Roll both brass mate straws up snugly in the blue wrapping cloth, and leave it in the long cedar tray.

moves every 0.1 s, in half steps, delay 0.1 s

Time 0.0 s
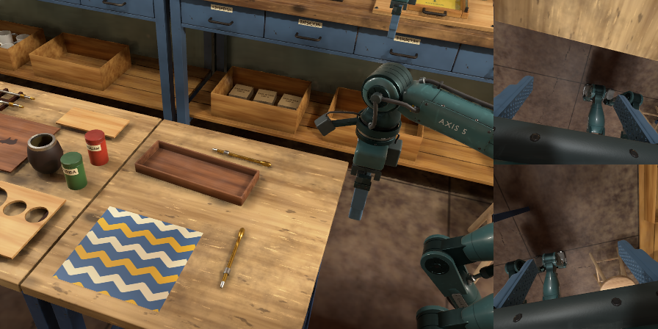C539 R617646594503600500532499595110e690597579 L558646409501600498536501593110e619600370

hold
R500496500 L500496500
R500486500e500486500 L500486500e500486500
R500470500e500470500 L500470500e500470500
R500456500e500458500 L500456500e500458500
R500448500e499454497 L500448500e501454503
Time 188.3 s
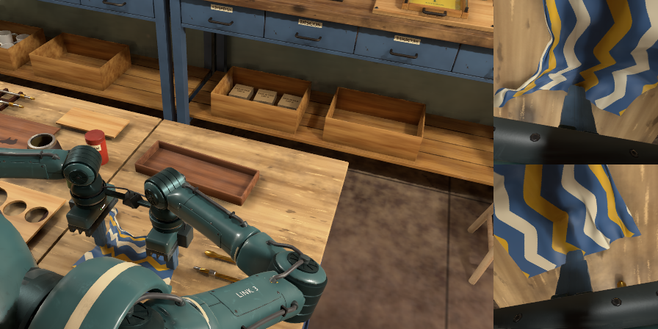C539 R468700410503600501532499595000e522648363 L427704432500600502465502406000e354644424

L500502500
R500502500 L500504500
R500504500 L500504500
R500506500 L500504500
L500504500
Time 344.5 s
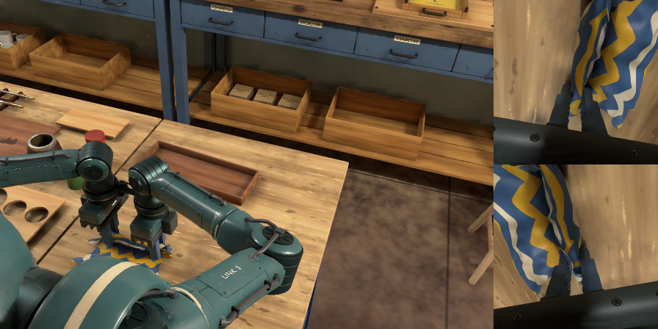C539 R460700419503600500532499595014e514644372 L432704435499600502464501407015e360652420

hold
hold
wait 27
R500496500507500497496 L500498500507500497496
R502494501515500495500 L500494500513500494500
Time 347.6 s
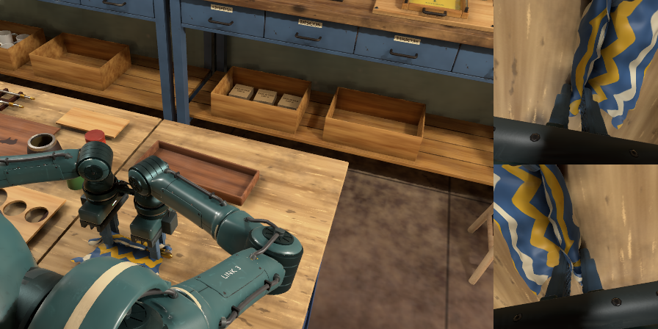C539 R460700419503600500532499595014e514644372 L432704435499600502464501407015e360652420

R500492500518500495500 L501494498518502495500
R500492500519500493500 L500494500518502495500
R500494500521500492500 L500494500520500491500
R501494503523500493500 L500492500523500491500
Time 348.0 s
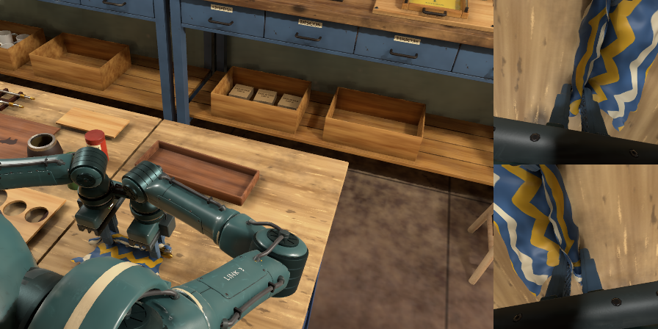C539 R460700419507599512532487594013e516644370 L432703435503599513464513408014e357652420

R499494502524500492500 L501494498524500492500
R501494503525500490500 L502494501527500491500
R502494501528500489500 L500496500530500490500
R500494500531500489500 L498496499531500489500
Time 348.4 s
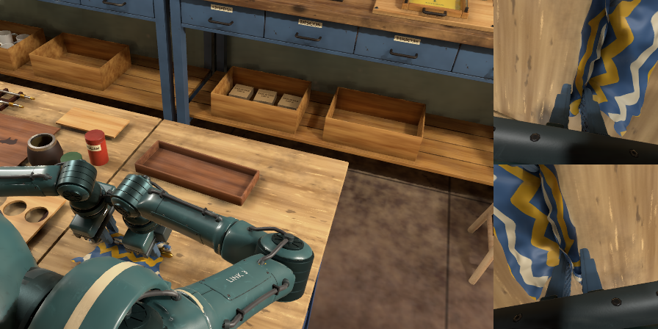C539 R460700419513595529530468590013e518644369 L432701435509595530466532411014e353653419

R500494500531500489500e505502496 L500494500531500489500
R502496501531500489500 L500494500530500490500e488504497
R502496501531500489500 L500496500530500490500
R500496500528500489500 L500496500528500489500
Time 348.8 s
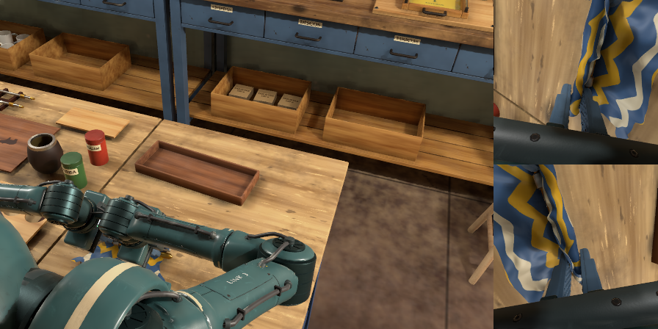C539 R460700419520585549527447580013e519645367 L432700435516585550469553421014e350654418

R500496500527500491500 L500498500525500490505
R500496500524500492500 L500496500524500492500
R500498500524500492500 L500496500526500493500
R498498499524500492500 L500498500523500493500
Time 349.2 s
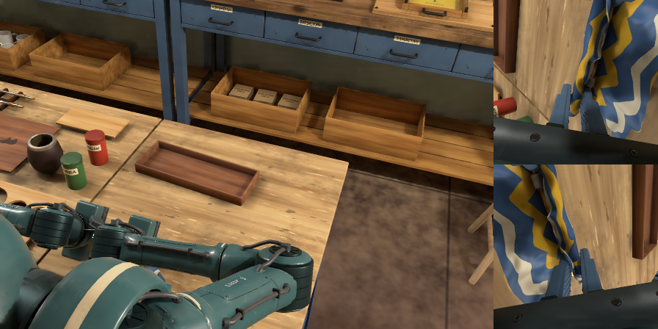C539 R460700419525572565523430568013e519648366 L432698436522572566474569433014e348657416

L500500500515500495500
hold
R499500502500500500500 L500500500
hold
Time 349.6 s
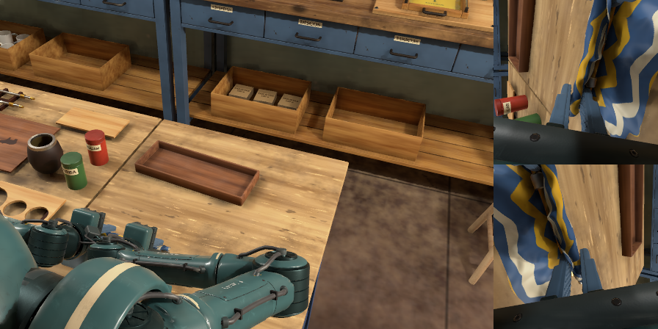C539 R460701419528563572520423560013e518650365 L432698436524563574476578441014e348658414

hold
hold
hold
hold
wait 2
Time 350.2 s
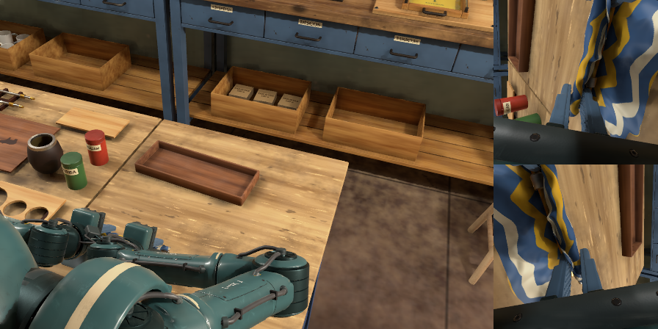C539 R460701419528563572520423560013e518650365 L432698436524563573476577441014e348658414

L500498500500500500514
L502496501497500501510
L502494501494500501500
L500496500493500503500
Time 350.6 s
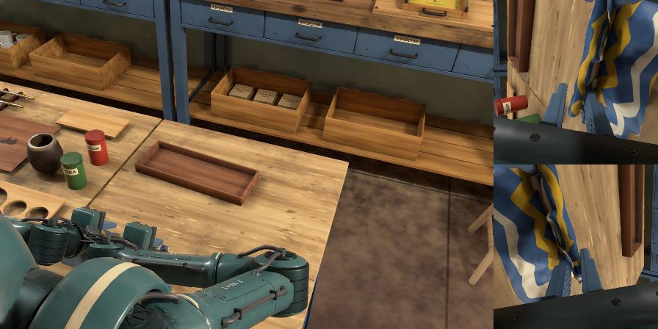C539 R460701419528563572520423560013e518650365 L432697436524564573476577440024e348658414

L498496496488500504500
L498498496481500507500
L498498496475500510500
L498500496469500511500
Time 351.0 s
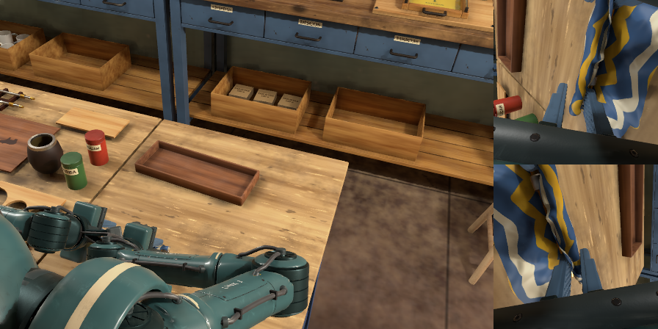C539 R460701419528563572520423560013e518650365 L432697435521572566473569433024e348657416

L499502497469500511500
L501502498470500510500
L500500500470500510500
L498500499469500511500
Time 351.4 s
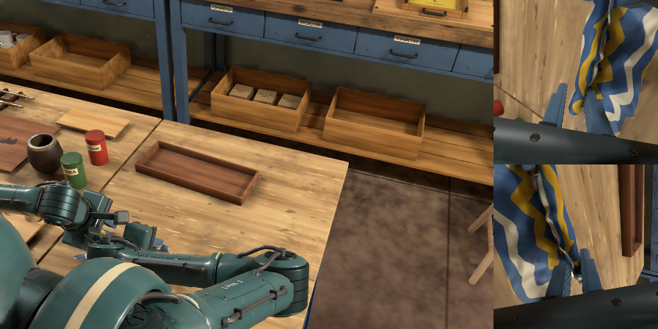C539 R460701419528563572520423560013e518650365 L432698434515587548468550419024e350654418

L498500499469500511500e516484512
L501500498470500510500e516484512
L501500498473500509500
L499500497475500510500
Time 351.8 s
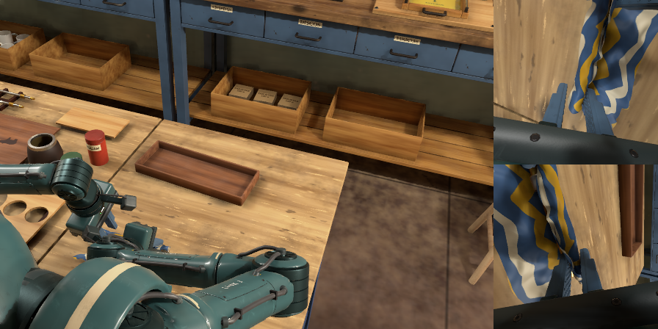C539 R460701419528563572520423560013e518650365 L432698434508596528466529411024e353651420

L498500499479500508500
L500500500482500505496
L500502500487500506500
L501502498491500504500
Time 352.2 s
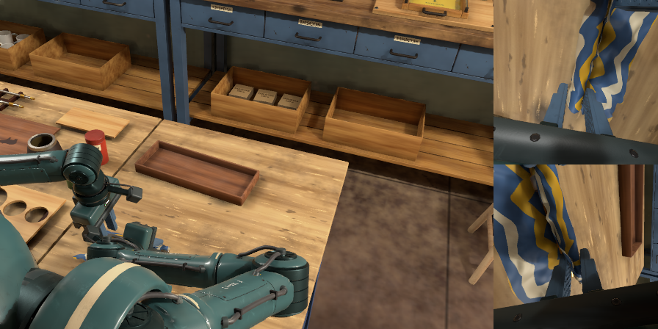C539 R460701419528563572520423560013e518650365 L431698434503599513464513408020e356650421

L501502498494500501500
hold
hold
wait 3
L500500500500500500496
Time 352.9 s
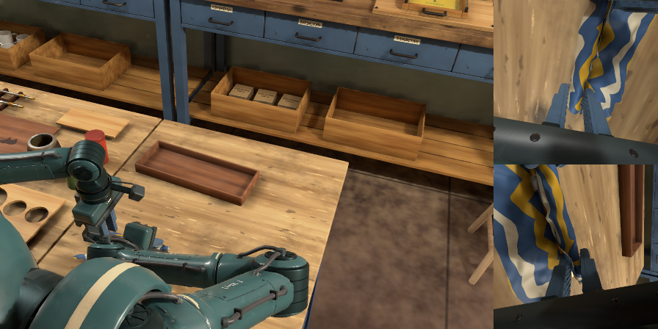C539 R460701419528563572520423560013e518650365 L432698433502599510464510407020e357650421

hold
L500500500500500500496
hold
L500500500500500500496
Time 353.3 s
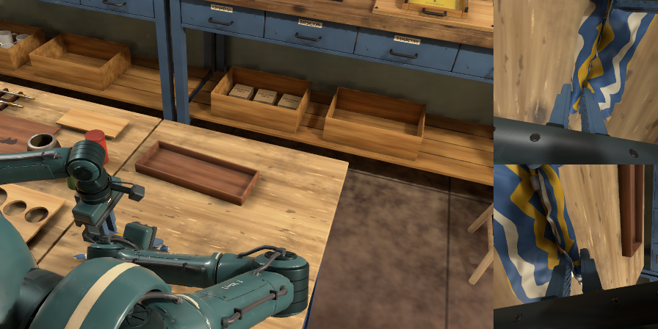C539 R460701419528563572520423560013e518650365 L432698433502599510464510407014e357650421

hold
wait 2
R500496500500500500514
R502494501498500499510
R500494500496500500500
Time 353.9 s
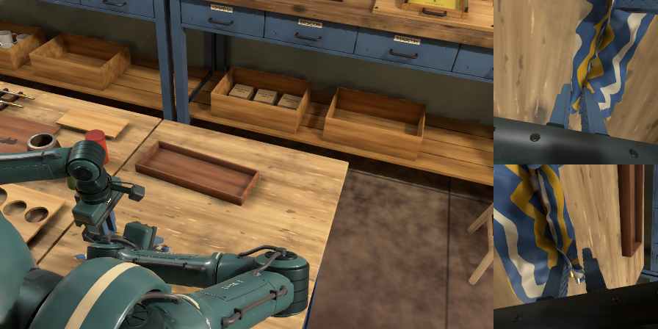C539 R460700419528563572520423560024e518650365 L432699433502600510464510407014e357650421

R499496497494500501500
R499498494488500504500
R500498493480500506500
R499496494473500509500
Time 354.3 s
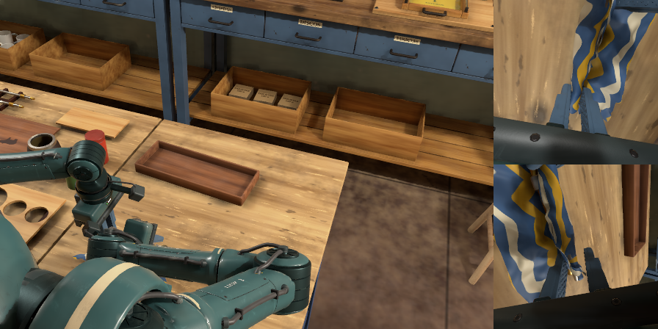C539 R460699418527569568521427565023e518649366 L432698433502600510464510407014e357650421

R499496494469500511500
R499500497469500511500
R498502499472500511500e502482508
R498502499472500511500
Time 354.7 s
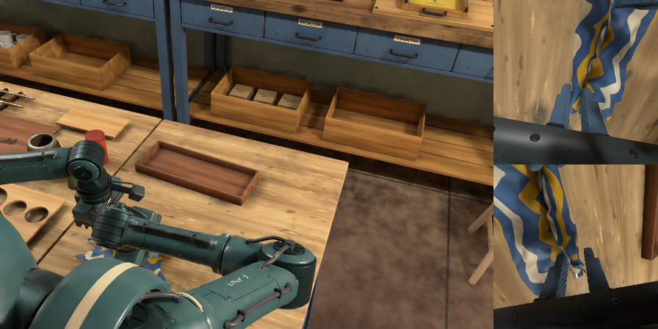C539 R459697417521583551526445579023e519646367 L432698433502600510464510407014e357650421

R500498500470500510500
R501500498469500511500
R499500497469500511500
R498500499472500511500
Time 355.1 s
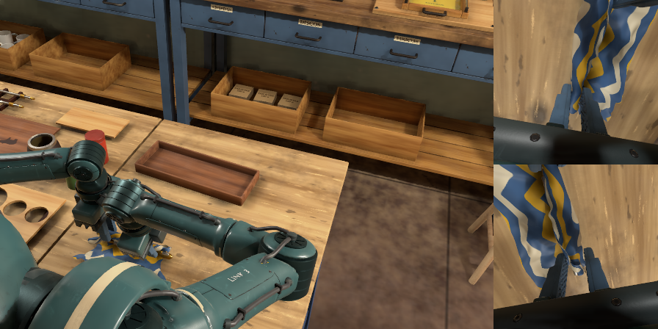C539 R459696417514594532530465589023e519643368 L432699433502600510464510407014e357650421

R498500499476500508500
R499502497479500508500
R501502498482500505496
R501502498485500505500
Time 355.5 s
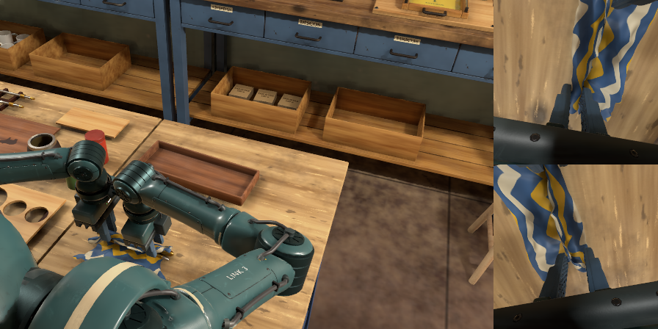C539 R459695417508599515531483594023e518642370 L432699433502600510464510407014e357650421

R498502499491500504500
R498502499494500501500
hold
hold
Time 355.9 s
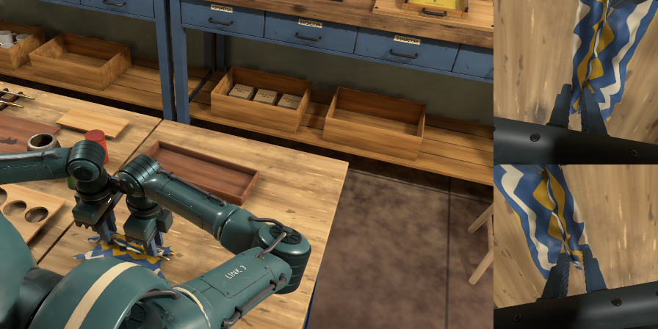C539 R459695417506599509531490594019e517642371 L432698433502600510464510407014e357650421

hold
hold
hold
hold
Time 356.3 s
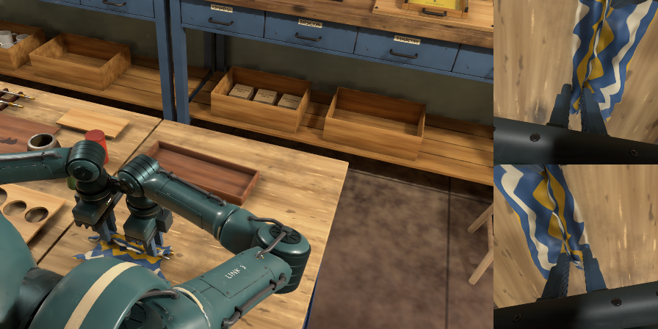C539 R459695417506599509531490594019e517642371 L432698433502600510464510407014e357650421

hold
hold
hold
hold
hold
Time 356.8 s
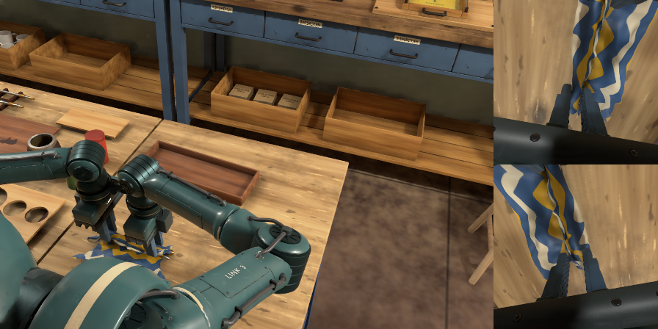C539 R459695417506599509531490594019e517642371 L432698433502600510464510407014e357650421

hold
hold
hold
hold
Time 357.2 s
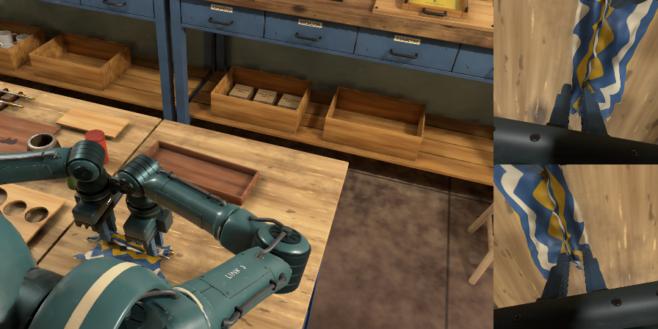C539 R459695417506599509531490594019e517642371 L432698433502600510464510407014e357650421

hold
hold
hold
hold
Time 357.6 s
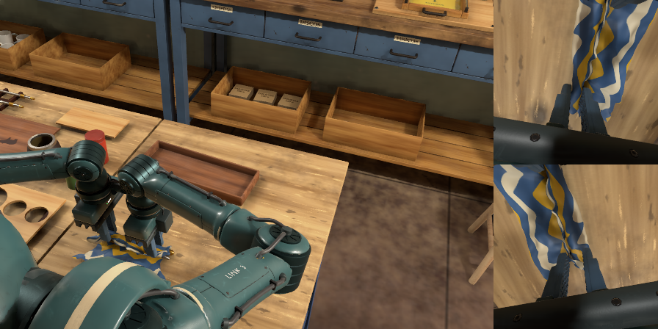C539 R459695417506599509531490594019e517642371 L432698433502600510464510407014e357650421

hold
hold
L498500499506500499500
L498502496512500496500
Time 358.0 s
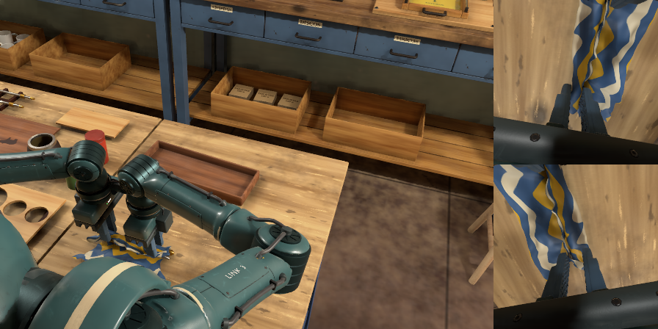C539 R459695417506599509531490594019e517642371 L432698433502600510464510407014e357650421

L496504495518500495500
L496504495519500493500
L496504495519500493500
L499506494520500494500
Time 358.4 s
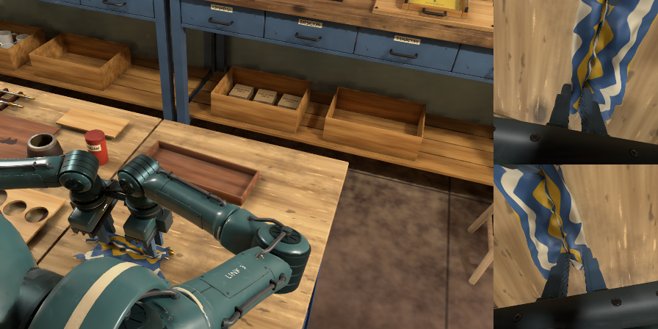C539 R459695417506599509531490594019e517642371 L431699433506598521465521409014e354651420

L499506497521500492500
L499506497521500492500
L499506497521500492500
L501506498520500494500
